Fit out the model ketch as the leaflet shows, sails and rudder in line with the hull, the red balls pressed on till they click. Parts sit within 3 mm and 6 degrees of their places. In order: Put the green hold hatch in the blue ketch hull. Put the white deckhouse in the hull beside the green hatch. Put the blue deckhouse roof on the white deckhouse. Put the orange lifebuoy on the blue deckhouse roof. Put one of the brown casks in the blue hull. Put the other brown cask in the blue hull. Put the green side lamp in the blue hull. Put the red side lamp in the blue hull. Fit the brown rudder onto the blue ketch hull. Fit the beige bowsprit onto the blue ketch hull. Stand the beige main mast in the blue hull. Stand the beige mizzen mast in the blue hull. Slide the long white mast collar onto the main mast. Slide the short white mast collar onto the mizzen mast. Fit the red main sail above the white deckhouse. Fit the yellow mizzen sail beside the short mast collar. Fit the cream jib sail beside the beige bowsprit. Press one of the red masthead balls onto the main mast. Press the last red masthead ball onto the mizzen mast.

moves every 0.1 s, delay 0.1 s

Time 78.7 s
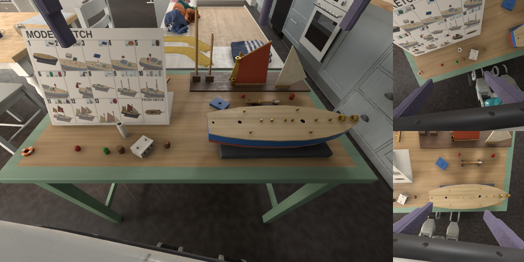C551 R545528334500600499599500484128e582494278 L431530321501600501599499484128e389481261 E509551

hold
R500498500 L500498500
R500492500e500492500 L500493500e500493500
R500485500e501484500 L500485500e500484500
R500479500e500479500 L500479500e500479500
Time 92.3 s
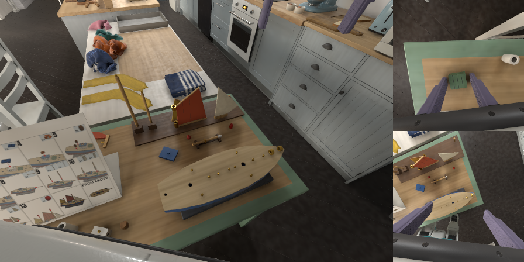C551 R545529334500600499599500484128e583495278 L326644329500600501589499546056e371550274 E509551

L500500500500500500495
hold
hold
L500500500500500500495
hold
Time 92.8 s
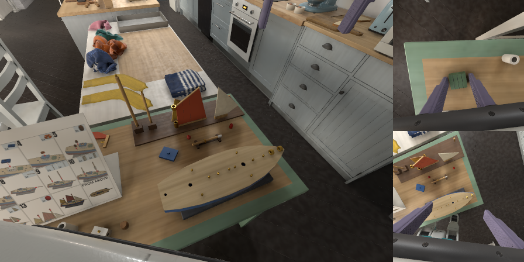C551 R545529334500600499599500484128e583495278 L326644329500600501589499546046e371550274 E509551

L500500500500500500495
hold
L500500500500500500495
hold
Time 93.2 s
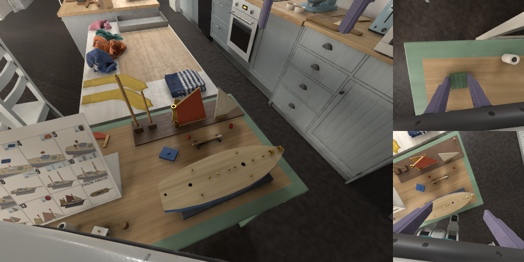C551 R545529334500600499599500484128e583495278 L326644329500600501589499546039e371550274 E509551

hold
hold
L500500500500500500495
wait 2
L499489500
L498476501
L499463501
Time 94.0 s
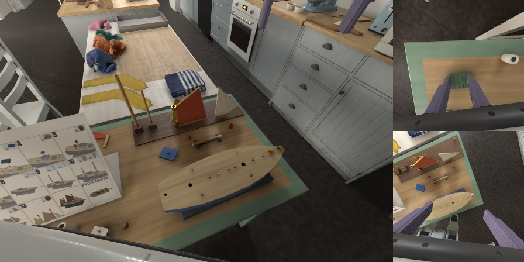C551 R545529334500600499599499484128e583495278 L326642329500600501589499546040e370549273 E509551

L500456501
L501452500
L505453501
L514457504500501500500
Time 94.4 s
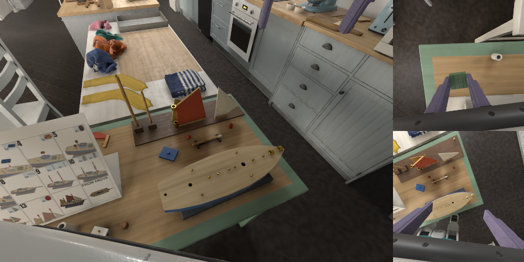C551 R545529334500600499599499484128e583495278 L326621329500600502589499546040e366540265 E509551

L525463507
L533468510499502500500
L539471512499503499500
L542475513500503499500
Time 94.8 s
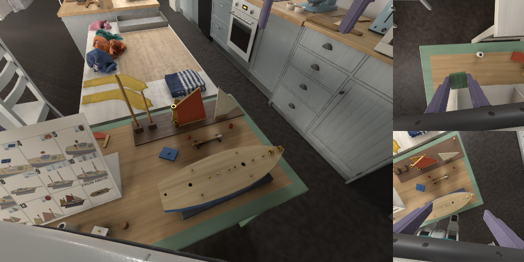C551 R545529334500600499599499484128e583495278 L338605333499600501590500544040e364537262 E509551

L543480514500503499500
L548488514
L552494514500502499500
L552497513
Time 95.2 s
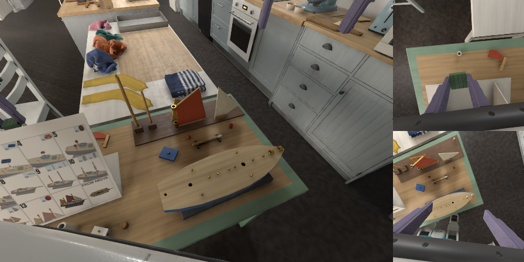C551 R545529334500600499599499484128e583495278 L355598338500600502591500541040e365536263 E509551

L550497512500502499500e506496514
L550498512
L549497512500502500500
L550498509
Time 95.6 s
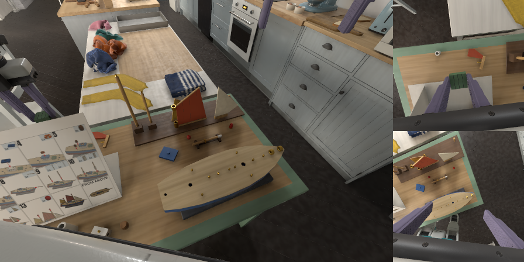C551 R545529334500600499599499484128e583495278 L380597345500600502592500538040e368535271 E509551

L551499507500501499500
L551500502500501499500
L552500498e510497516
L552500496e511496517
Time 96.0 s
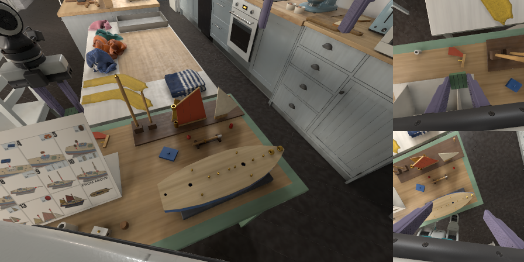C551 R545529334500600499599499484128e583495278 L399596347500600501593500537040e371536277 E509551

L552500496e513498519
L551500496e515499520
L550500495e517499521
L550500491e517498519
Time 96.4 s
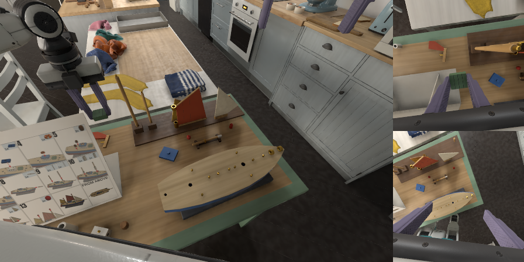C551 R545529334500600499599499484128e583495278 L425596345500600502593500537040e379534287 E509551

L550500486
L549501482
L548504481
L547505480
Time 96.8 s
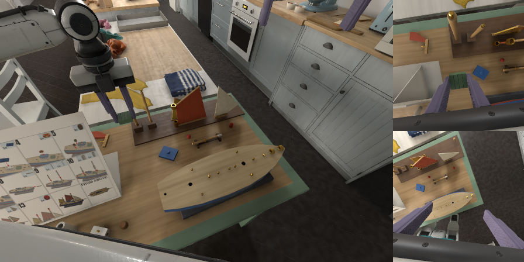C551 R545528334500600499599500484128e582495278 L446596339499600502593500537040e387533295 E509551

L547504480
L546503481e527498519
L546503481e529497519
L546504480e532499518
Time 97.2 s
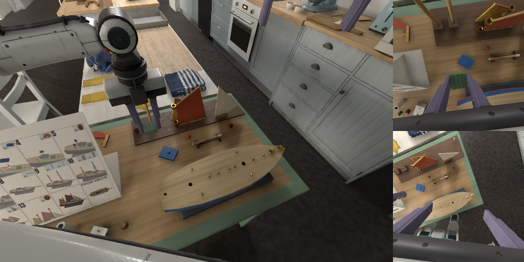C551 R545529334500600499599499484128e583495278 L467598330500600502593500537040e399533304 E509551

L547504480e536501518
L548503480e539501516
L549502479e542500515
L548505480e544501512
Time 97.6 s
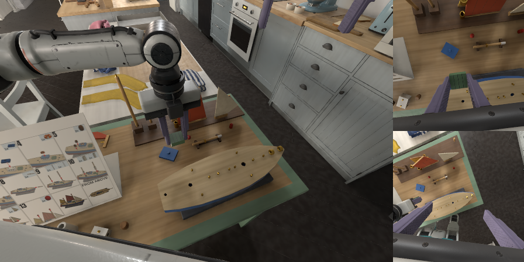C551 R545529334500600499599499484128e583495278 L488600321499600501593500537040e417533311 E509551

L548508483
L547513485
L545514487
L543514488
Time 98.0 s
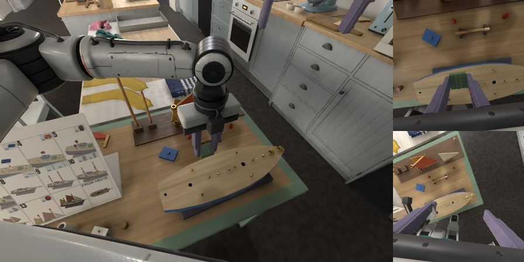C551 R545529334500600499599499484128e583495278 L509604314499600501593500537040e437536314 E509551

L539513489
L530511492
L520508495
L509504498
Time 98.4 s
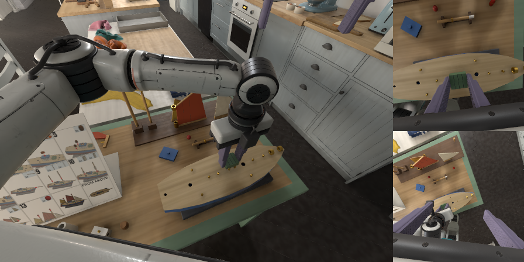C551 R545529334500600499599499484128e583495278 L524610310499600501593500537040e450540313 E509551

L503501499e502497500
L500500500
hold
R500499500
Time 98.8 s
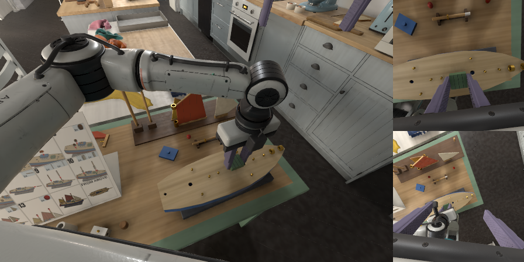C551 R545528334500600499599499484128e582495278 L526609310500600502593499537040e451538313 E509551

hold
L500501500
L500503500500499500500
L499505501
L499506501
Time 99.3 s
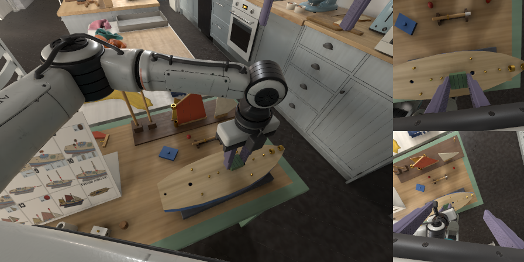C551 R545528334500600499599500484128e582495278 L525610310500600502593499537040e451538313 E509551

L500507500
L500508500499499500500
L500508500
L500507500
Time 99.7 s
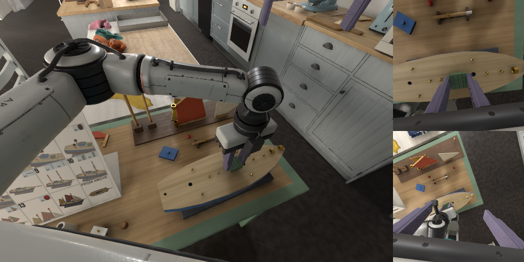C551 R545528334500600499599500484128e582495278 L525613310500600501592500538040e450540313 E509551

L500506499
L500504499
L500504499
hold
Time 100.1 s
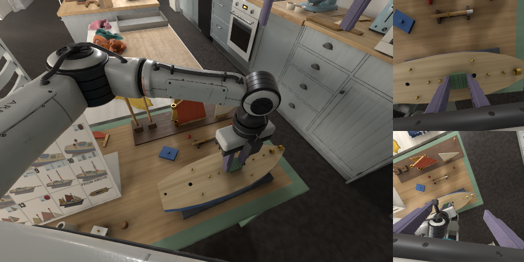C551 R545528334500600499599499484128e582495278 L525615310500600501592499538040e451541313 E509551

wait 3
L499502499
L499501499500501500500
L499500499
hold
hold
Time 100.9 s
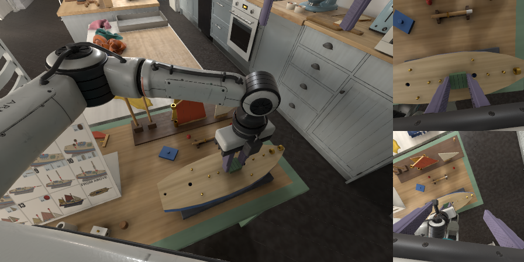C551 R545528334500600499599500484128e582495278 L525614310500600501593499538040e450541313 E509551

L500502500
hold
L500503500
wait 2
L500500500
L500498500
L500494500500501500500
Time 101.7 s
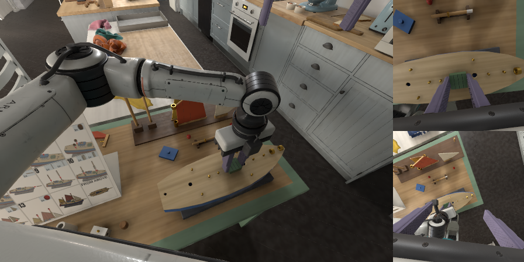C551 R545528334500600499599500484128e582495278 L525614310500600501593499538040e450541313 E509551

L500492500500503500500
L500495500500508500500
L500499500500514500500
L500500500500516500500
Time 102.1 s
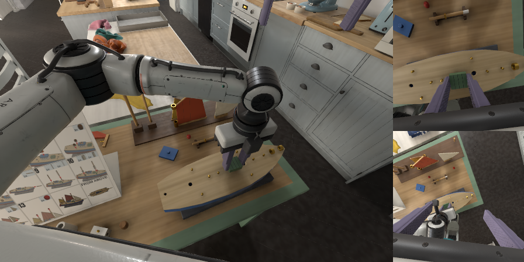C551 R545528334500600499599500484128e582495278 L525612310500600501597499526040e450540313 E509551

L500500500500516500500
L500500500500517500500
L501500500500517500500e501496500
L501500500500516500500
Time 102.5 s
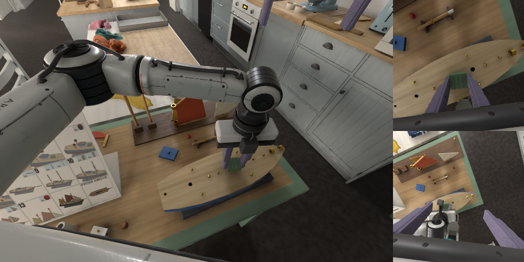C551 R545528334500600499599500484128e582495278 L525612309501600501600499504040e450540313 E509551

L500499500500516500500
L499500500500517500500
L499500500500517500500
L500500500500516500500
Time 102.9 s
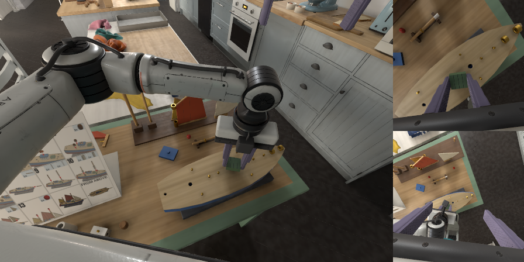C551 R545528334500600499599500484128e582495278 L525612310501600501597499475040e450539313 E509551

L500500500500516500500
L500500500500517500500
L500500500500517500500
L500500500500516500500
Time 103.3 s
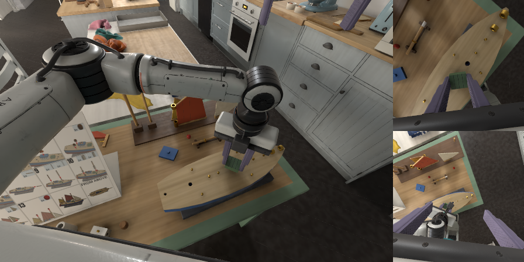C551 R545528334500600499599500484128e582495278 L526612309501600500587499452040e450539313 E509551

L500500500500516500500
L500500500500517500500e501496500
L500500500500517500500
L500500500500516500500
